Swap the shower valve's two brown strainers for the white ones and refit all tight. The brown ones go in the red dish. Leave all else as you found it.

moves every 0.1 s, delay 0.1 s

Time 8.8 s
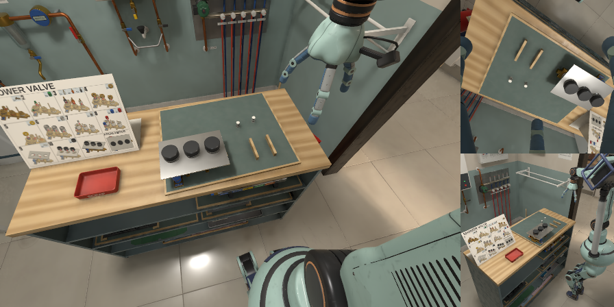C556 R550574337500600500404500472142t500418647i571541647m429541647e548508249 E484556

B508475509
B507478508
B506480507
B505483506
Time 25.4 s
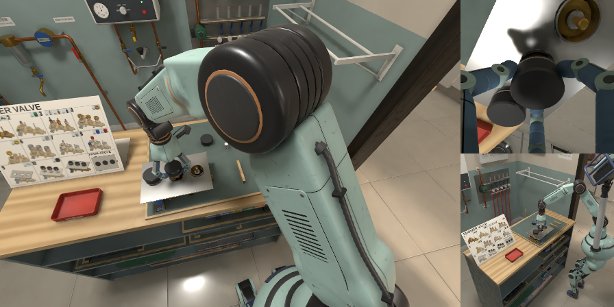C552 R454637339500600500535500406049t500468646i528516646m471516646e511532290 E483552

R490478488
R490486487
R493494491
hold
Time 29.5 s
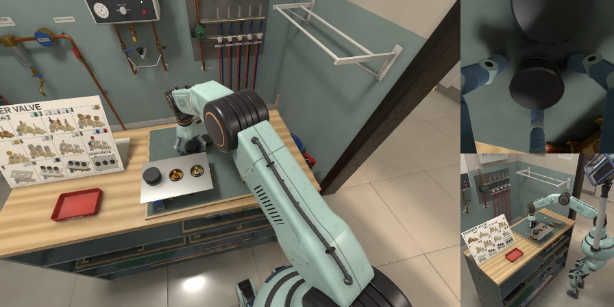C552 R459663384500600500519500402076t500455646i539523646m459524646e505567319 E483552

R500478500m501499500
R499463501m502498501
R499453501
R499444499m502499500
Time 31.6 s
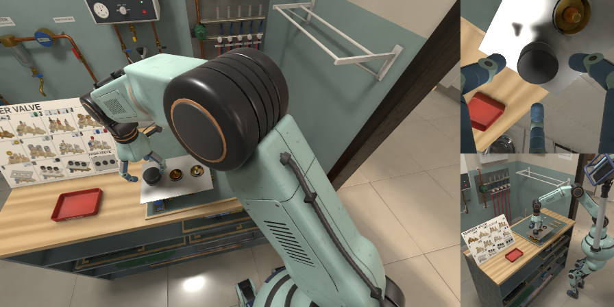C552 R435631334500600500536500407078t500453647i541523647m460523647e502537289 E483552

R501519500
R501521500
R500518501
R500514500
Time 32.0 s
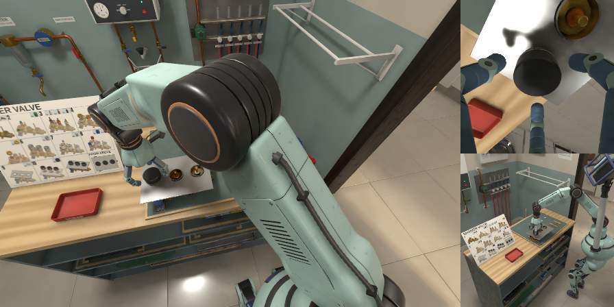C552 R435638334500600500536500407078t500453647i541523647m460523647e500539290 E483552

R501508500
hold
R500500500
Rt500505500i496497500m504497500
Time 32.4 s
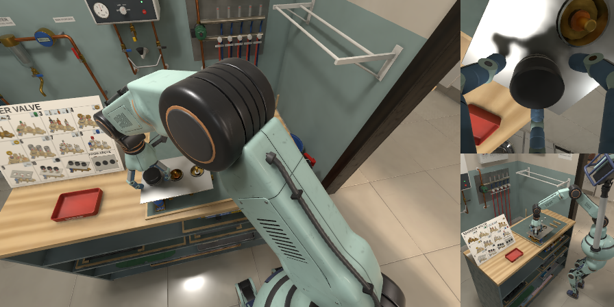C552 R436642334500600500536500407078t500453647i541523647m460523647e499540291 E483552

hold
Rt500505500i496498500m504497500
Rt500505500i495498500m505498500
Rt500506500i495498500m505498500
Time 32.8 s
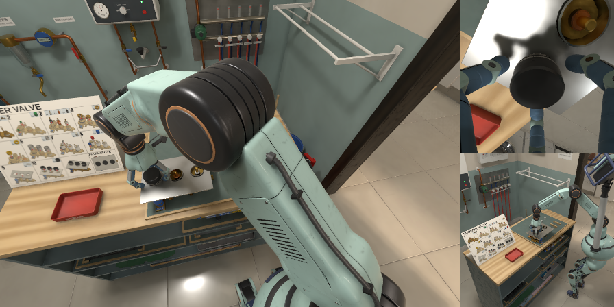C552 R436642334500600500536500407069t500458647i537521647m463521647e499540291 E483552

Rt500506500i495497500m505497500
Rt500506500i495497500m505497500
Rt500506500i495497500m505497500
Rt500501500i495497500m505497500
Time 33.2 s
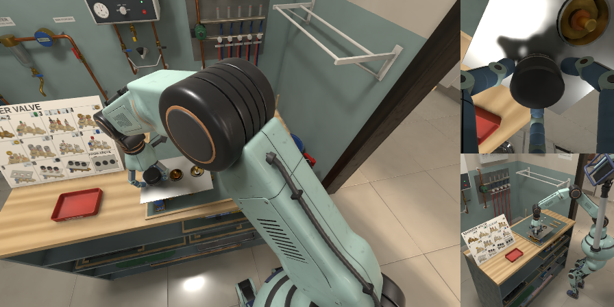C552 R436642334500600500536500407056t500465647i532519647m468518647e499540291 E483552

Ri498499500m501499500
Rt500511496i487493495m513492495
Rt500522492i476486489m525486489
Rt500529488i467481482m533481482
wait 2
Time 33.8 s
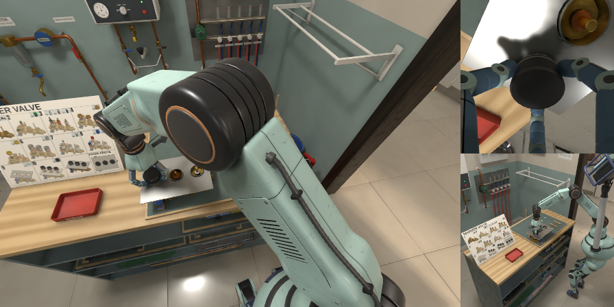C552 R436642334500600500536500407049t500468646i528516646m472517646e499540291 E483552

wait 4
R500498500
hold
hold
R500494500
R500490500
R501486499
R500486499
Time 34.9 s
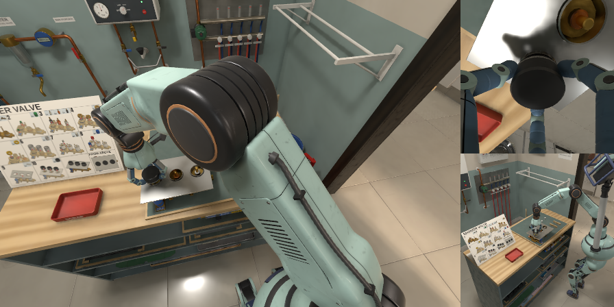C552 R435640334500600500536500407049t500468646i528517646m472517646e500540291 E483552

R496480496
R493476491
R490479488
R490486488
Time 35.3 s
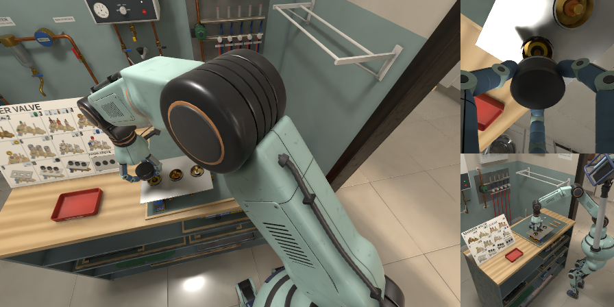C552 R434631331500600500536500407049t500468646i528517646m472517646e501537288 E483552

R494493492
hold
hold
hold
Ri469481483m531480483
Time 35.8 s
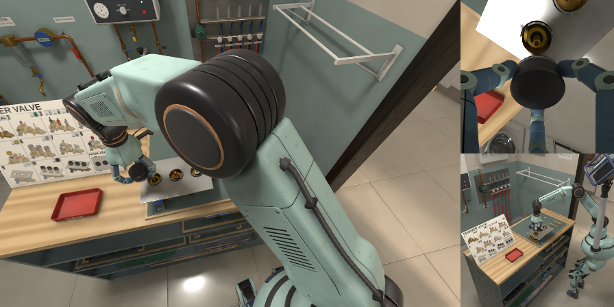C552 R431628328500600500536500407049t500468646i528517646m472517646e501536286 E483552

R499500500
R499501501
hold
hold
hold
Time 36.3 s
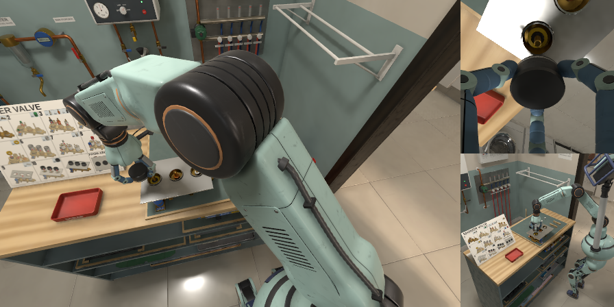C552 R431628329500600500536500407049t500468646i528517646m472516646e501536286 E483552

R503500510500501500500
R506500523500503500500
R510501537500505500500
R513501549500506500500
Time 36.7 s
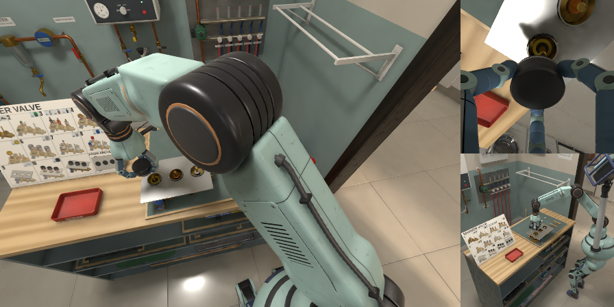C552 R434628338500600500532500405049t500468646i528517646m472516646e501539291 E483552

R515502558500506500500
R516503564500507500500
R516507562501507500500
R515516557501507500500
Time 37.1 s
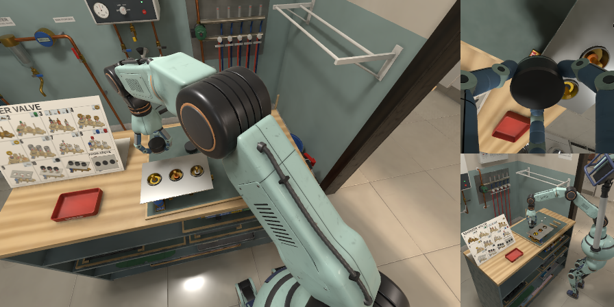C552 R439629361500600499523499403049t500468646i528517646m472516646e500547301 E483552

R510536536
R504555514
R500560502i470480483m531481482
R500555499
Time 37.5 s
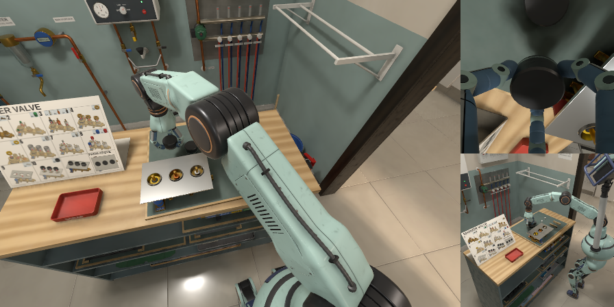C552 R443647374501600499519499402049t500468646i528517646m472516646e499562311 E483552

R500541499
R500527500
R500514499
R500504499
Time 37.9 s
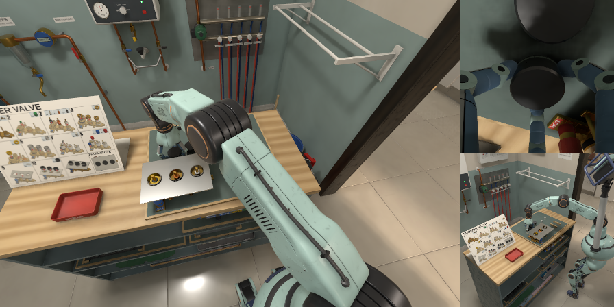C552 R443663374500600500519500402049t500468646i528516646m472516646e497570314 E483552

R500500499
hold
Rt500520492i476484488m524485488
Rt500507498i491494497m509494497
Rt500499500i501501500m499500500
Rt500497500i502502500m497502500
Rt500496500i504503500m496502500
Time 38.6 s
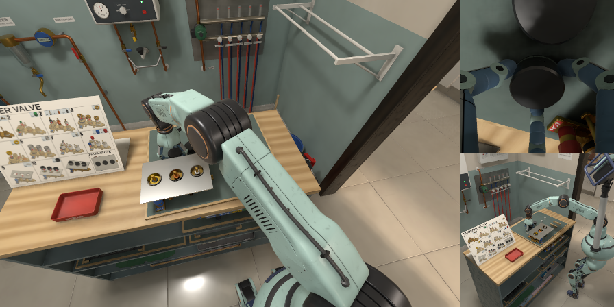C552 R443663374500600500519500402052t500466647i530517647m471517646e497570314 E483552

Rt500489500i510506500m490506500
Ri509505500
Rt500494500i506503500m492505500
Ri502501500m495503500
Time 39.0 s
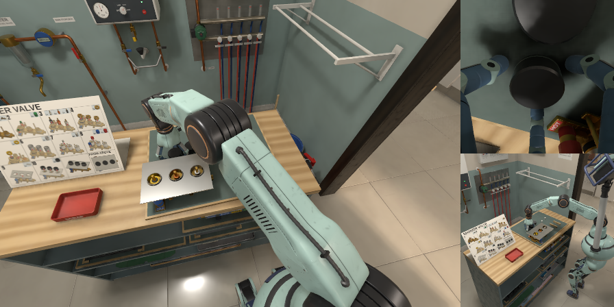C552 R443663374500600500519500402072t500455647i538522647m462522646e497570314 E483552

hold
R500499500m500500501
R500489500m501499500
R500477500
R500462500
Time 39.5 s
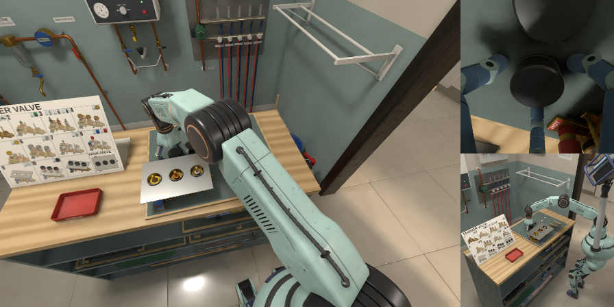C552 R443662374500600500519500402075t500455647i539522647m460523647e497569313 E483552

R500451498t500505500i496498500m504498500
R503446488503500501500m504498500
R507449474507500502500t500510500i491495500m509495500
R512463457511499502500t500511500i490494500m510494500
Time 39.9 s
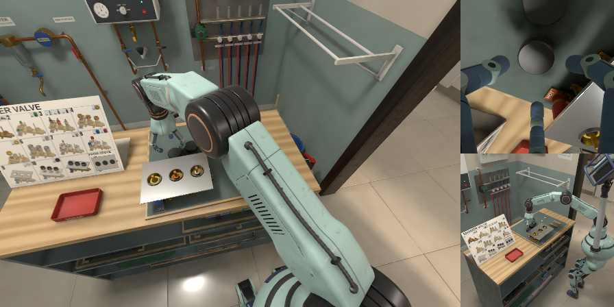C552 R443643371500600502519502402068t500459647i537521647m463521647e500557309 E483552

R516479445514498503500t500504499i495497499m504497499
R518488439519499503500t500502500i498499500m502499500
R519491435524499504500t500505500i496498500m504498500
R517495438525498505500t500504500m504498500
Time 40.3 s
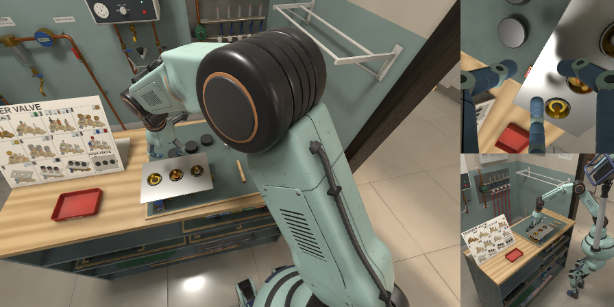C552 R449631351495597524519524405052t500466646i529517646m470517646e512530288 E483552

R515499446523498505500t500505500m504498500
R514503455521499504500t500504500i496497500m504498500
R512509463523500504500m504498500
R509514471525500505500t500504499i494496498m506497498
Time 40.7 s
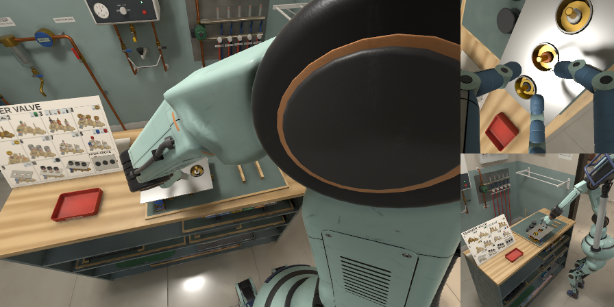C552 R456630329487582556518558421042t500472646i525515647m474515646e522518270 E483552

R506518474528500506500t500513495i483490492m517490493
R505523475531500507500t500504499i495497499m504497499
R505528476534500508500t500496501i504503502m496502502
R504531480535499509500t500492503
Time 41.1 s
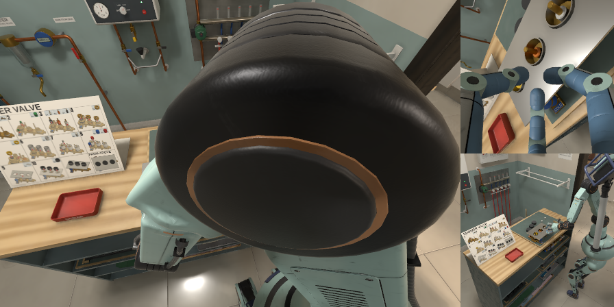C552 R459636317481551584512586450017t500482643i513507642m486508643e505525266 E483552

R503530485533499508500
R501527494525500506500
R500523503517500504500
R501514506509501502500
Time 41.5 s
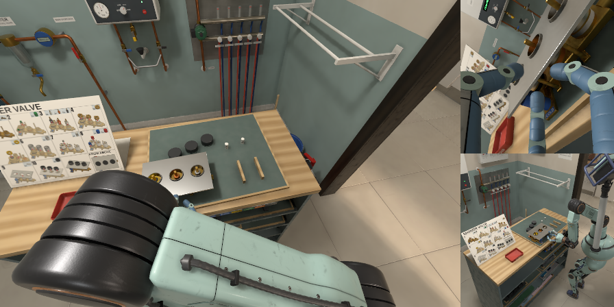C552 R460647311476508597502600492035t500474646i522513646m478513646e473556261 E483552

hold
hold
hold
R498501509
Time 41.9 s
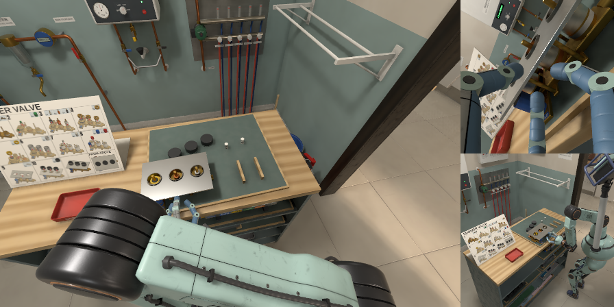C552 R460650312476500597500600500035t500474646i522513646m478513646e468565262 E483552

R496501517
R495501523
R495501523
R495504519
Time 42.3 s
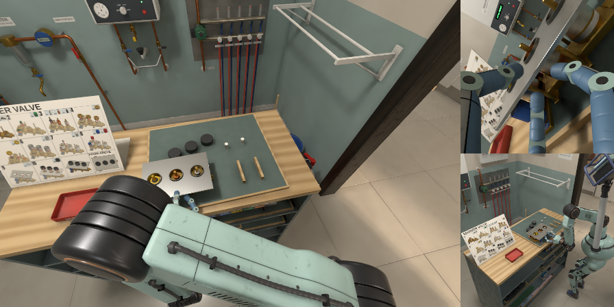C552 R459651318477500597500600500035t500474646i522513646m478513646e470565268 E483552

R496507515
R498506508
hold
hold
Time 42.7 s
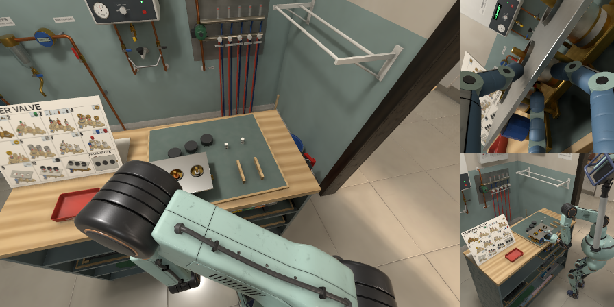C552 R457653325477500597500600500035t500474646i522513646m478513646e470567274 E483552

Rt500505500i497498500m503498500
hold
Rt500502500i497498500m503498500
Rt500499499i497498500m504498500
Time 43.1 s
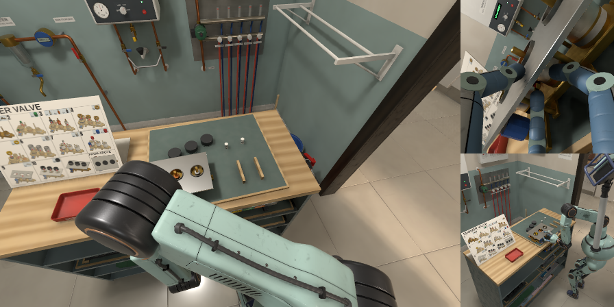C552 R457653325477500597500600500031t500476647i520512646m480512646e470567274 E483552

Ri497498500
Ri496498500m504498500
Ri496498500m504498500
Rt500499500i496498500m504498500
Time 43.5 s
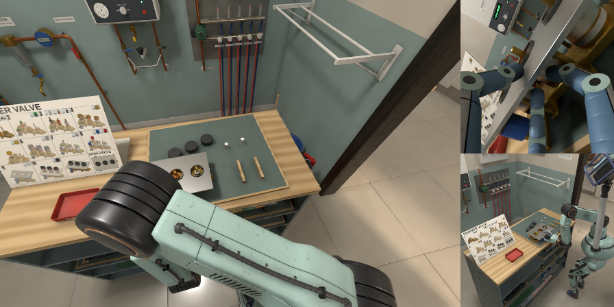C552 R457653325477500597500600500026t500475646i516509646m484510646e470567274 E483552

Ri496498500m504498500
Ri496498500m504498500
Ri496498500m504498500
Ri496497500m504497500
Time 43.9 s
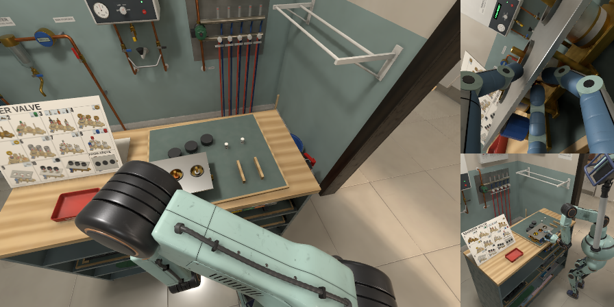C552 R457653325477500597500600500020t500474646i512507646m488507646e470567274 E483552

Ri496497500m504497500
Ri496497500m504497500
Ri496497500m504498500
Ri496498500m504498500
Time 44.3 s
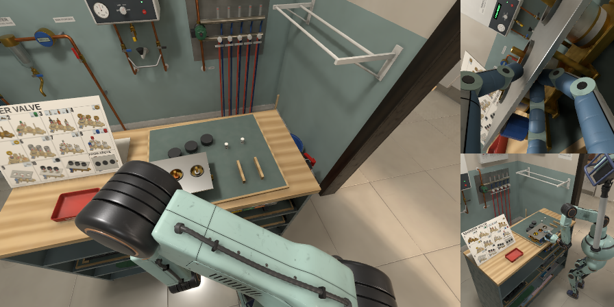C552 R457653325477500597500600500013t500474646i507504647m492504647e470567274 E483552

Rt500508498i490495494m510495494
Rt500504500i497499499m504498499
Rt500500501i497499499m503499499
Rt500511495i482492488m518492488
Rt500524487i469484472m531484472
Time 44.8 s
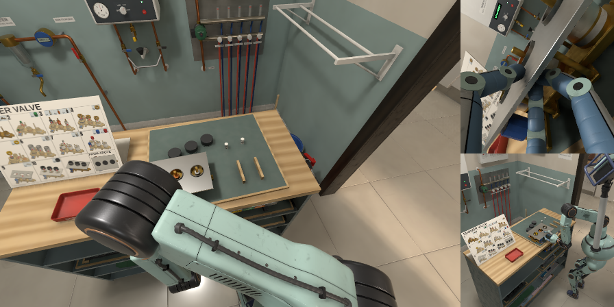C552 R457653325477500597500600500009t500476647i507502647m494502647e470567274 E483552

Rt500531481i463481461m537481461
Ri464486464m536486464
Rt500528483i464487465m536487465
hold
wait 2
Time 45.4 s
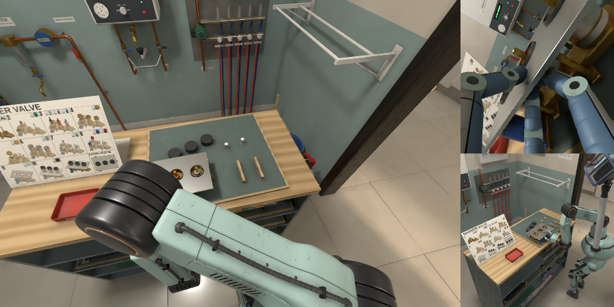C552 R457652325477500597500600500006t500480644i505495644m495495644e471567274 E483552

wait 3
R500496499501499500500
R500490499
R500485499502500500500t500526484
R500481500503500500500i464485464
R500474500503500501500
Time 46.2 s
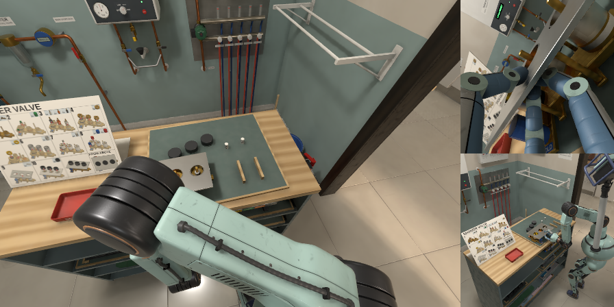C552 R457649325476499597500600501004t500481644i504497644m496497644e472564273 E483552

R501469497
R503471483501501500500
R506478467
R507488455500502500500
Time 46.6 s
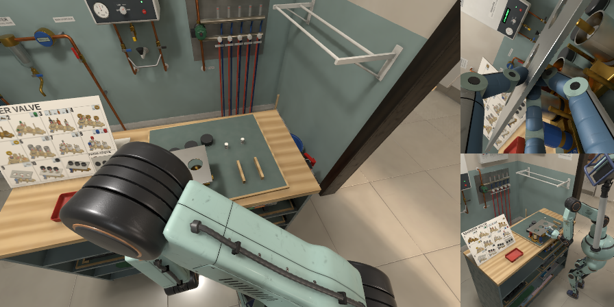C552 R458637321476498597500600502004t500481644i504497644m496497644e477553269 E483552

R508496450
R508500450500502500500
R508501453500502500500
R507501461500502500500
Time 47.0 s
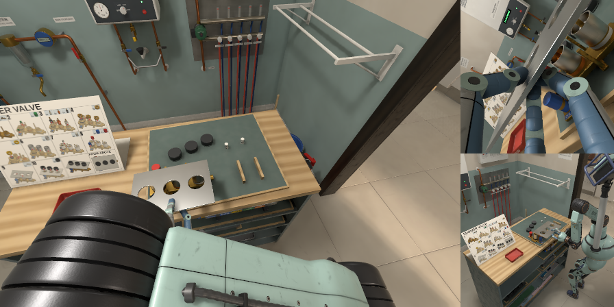C552 R461635301478499598500600501004t500481644i505497644m496497644e476549251 E483552

R505501472
R503500486
hold
hold
